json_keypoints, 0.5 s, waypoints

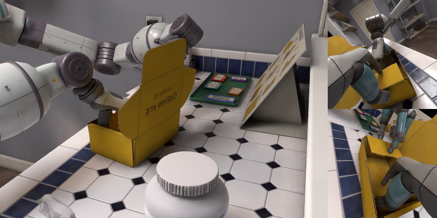R 703 88 24, 1 0 -100, 69 73 1, 21, tips 21 29 153, 22 87 155, 9 54 93. L 732 223 98, -2 -31 -95, 5 95 -31, 37, tips 21 -19 153, 21 -97 155, 9 -54 93. Base. Camera 1149 -580 474, -39 82 -41, 90 43 0
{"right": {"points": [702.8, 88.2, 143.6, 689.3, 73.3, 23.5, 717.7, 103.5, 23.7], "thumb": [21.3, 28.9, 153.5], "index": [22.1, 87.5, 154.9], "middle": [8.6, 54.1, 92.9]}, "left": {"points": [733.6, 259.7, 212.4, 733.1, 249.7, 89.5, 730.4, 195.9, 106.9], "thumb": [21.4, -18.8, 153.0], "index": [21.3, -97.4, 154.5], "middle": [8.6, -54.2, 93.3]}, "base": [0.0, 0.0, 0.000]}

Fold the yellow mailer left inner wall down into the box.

{"right": {"points": [703.9, 87.9, 127.5, 694.8, 77.3, 7.6, 713.0, 96.9, 7.5], "thumb": [20.4, 32.6, 153.2], "index": [23.2, 84.4, 154.9], "middle": [8.6, 53.9, 92.8]}, "left": {"points": [733.1, 217.0, 197.0, 733.8, 238.8, 77.0, 731.5, 194.8, 77.1], "thumb": [21.1, -27.9, 153.0], "index": [21.8, -88.2, 154.4], "middle": [8.6, -54.0, 86.5]}, "base": [0.1, -0.1, 0.000]}
